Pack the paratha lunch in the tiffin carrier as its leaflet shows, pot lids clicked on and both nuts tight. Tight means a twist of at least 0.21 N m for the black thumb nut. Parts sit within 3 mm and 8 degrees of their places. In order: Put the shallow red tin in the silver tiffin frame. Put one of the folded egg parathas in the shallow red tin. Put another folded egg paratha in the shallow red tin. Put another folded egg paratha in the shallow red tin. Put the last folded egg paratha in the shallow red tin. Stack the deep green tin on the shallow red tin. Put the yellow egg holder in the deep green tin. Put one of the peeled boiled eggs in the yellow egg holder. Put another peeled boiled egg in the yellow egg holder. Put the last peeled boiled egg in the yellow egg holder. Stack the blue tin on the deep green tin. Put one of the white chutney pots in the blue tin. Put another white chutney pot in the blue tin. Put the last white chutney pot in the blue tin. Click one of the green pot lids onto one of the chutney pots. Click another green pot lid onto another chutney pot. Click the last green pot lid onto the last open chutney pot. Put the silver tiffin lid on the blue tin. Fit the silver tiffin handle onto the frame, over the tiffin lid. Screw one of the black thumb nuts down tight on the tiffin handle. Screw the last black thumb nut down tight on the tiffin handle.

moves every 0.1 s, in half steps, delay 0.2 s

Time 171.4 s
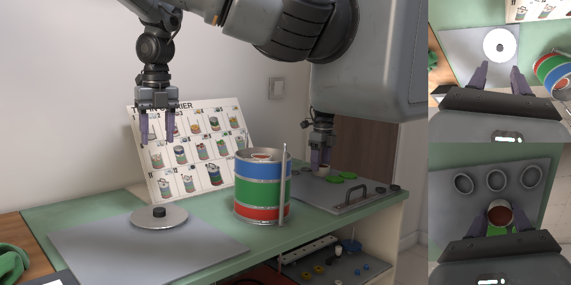C513 R595597566500600500575500567053e656488552 L467552472500600500593500538050e447462405

R500476500
R498468498
R497464496500500498500
R493462495
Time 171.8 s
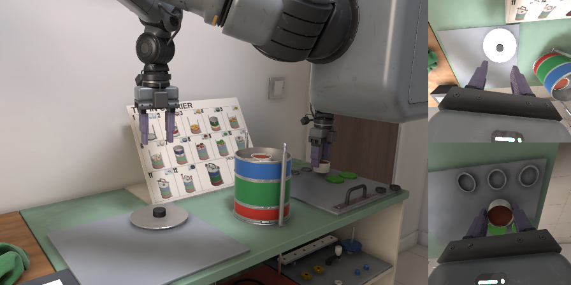C513 R594592566500600500575500566053e658487551 L467552472500600500593500538050e447462405

R488458490500498500500
R483458480
R478458475500496500500
R471460468500494500500
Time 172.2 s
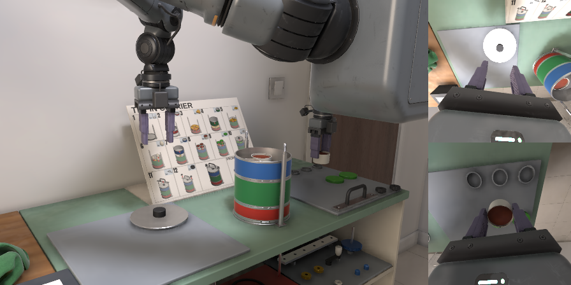C513 R593583564500600500574500567053e658484551 L467552472500600500593500538050e447462405

R466464461500494500500
R463468457500494498500e467478511
R459470455498492500500e461474510
R459470455498492500500e459466508
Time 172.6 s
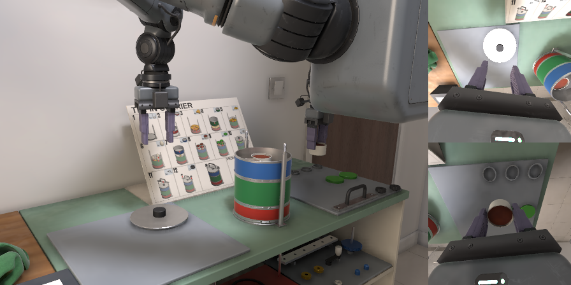C513 R586575556500600501571499570053e653480553 L467552472500600500593500538050e447461405

R461472455500494500500e456466506
R461470455500494500500e456472506
R461472453500492500500e452468503
R459472454500492500500e449458499
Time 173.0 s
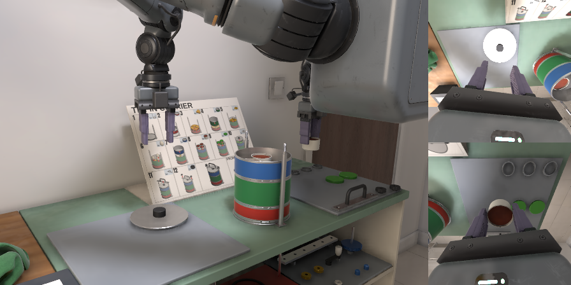C513 R577568546500600501567499574053e644473554 L467552472500600500593500538050e447461405

R461470455500494500500e449464497
R461470455498494500500e451472499
R459472455498492500500
R459474454500492500500
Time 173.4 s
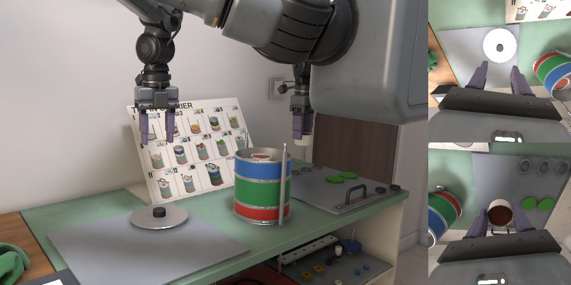C513 R568562535500600501563499577053e632465554 L467552472500600500593500538050e447461405

R460474449500494500500e444468488
R462478447500494500500e443458482
R466484448500494500500e445468484
R468488444498496500500e447482486
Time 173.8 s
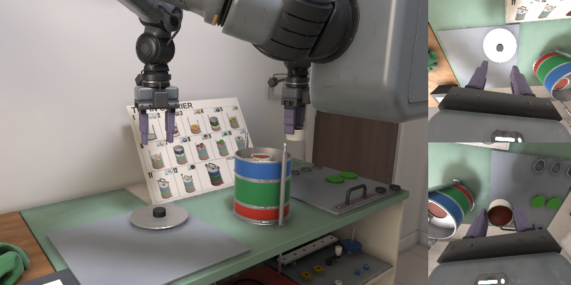C513 R559556525500600501559499581053e620458552 L467552472500600500593500538050e447462405

R467492442498496500500
R469496442500496500500
R471498442500496500500
R473496439
